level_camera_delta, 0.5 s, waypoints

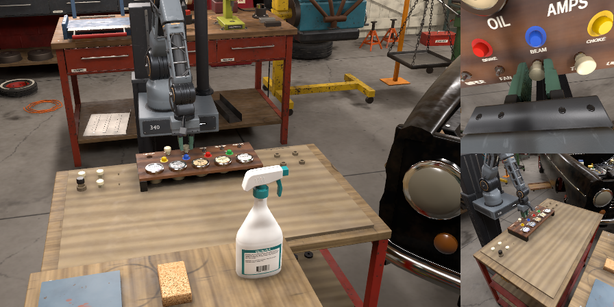R -157 752 1555, 0 100 -1, -98 0 -22, 22. Base. Camera 845, 0 45 89, 100 0 0

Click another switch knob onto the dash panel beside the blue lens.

R500501500500500500515 B500500500
